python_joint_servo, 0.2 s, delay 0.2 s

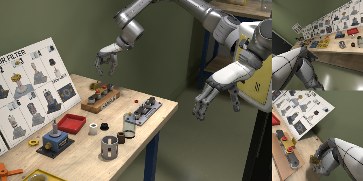R joints 102 90 -111 111 -118 53 -103, 585 -420 92, 4 -2 -100, 92 -39 4, 22, tips 15 32 134, 25 69 135, 7 70 135, -11 43 71. L joints 57 87 -18 123 -95 92 -131, 479 304 276, 0 0 -100, -100 0 0, 104, tips 9 10 133, 25 -112 135, 6 -113 135, -11 -113 131. Torso joints 706. Base. Camera 1016 1026 745, -34 -83 -44, -93 35 6
right.servo_j([1.775, 1.575, -1.936, 1.942, -2.054, 0.933, -1.789])
right.gripper.move(0.022)
right.move_thumb(0.015, 0.032, 0.134)
right.move_index(0.025, 0.069, 0.135)
right.move_middle(0.007, 0.070, 0.135)
right.move_ring(-0.011, 0.043, 0.071)
left.servo_j([0.987, 1.521, -0.321, 2.138, -1.656, 1.612, -2.282])
left.gripper.move(0.104)
left.move_thumb(0.009, 0.010, 0.133)
left.move_index(0.025, -0.112, 0.135)
left.move_middle(0.006, -0.113, 0.135)
left.move_ring(-0.011, -0.113, 0.131)
torso.move(0.706)
base.move(0.000, 0.000, 0.000)

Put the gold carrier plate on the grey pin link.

right.servo_j([1.713, 1.552, -2.004, 1.786, -2.021, 0.727, -1.935])
right.move_thumb(0.016, 0.032, 0.134)
left.servo_j([0.990, 1.521, -0.321, 2.138, -1.655, 1.615, -2.282])
torso.move(0.705)
